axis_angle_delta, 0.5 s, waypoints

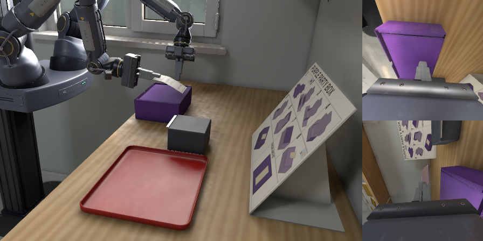R 541 -67 160, 99 1 -13, -13 0 -99, 0. L 576 92 124, 1 -37 -93, 100 0 1, 0. Base. Camera 865 -1086 437, -20 90 -38, 97 24 5

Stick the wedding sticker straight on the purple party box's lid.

right position: -3.2 8.2 -2.3; rotation: 0.07 0.08 0.99 0.4
left position: 0.0 0.0 0.0
base: 0.0 0.0 0.0
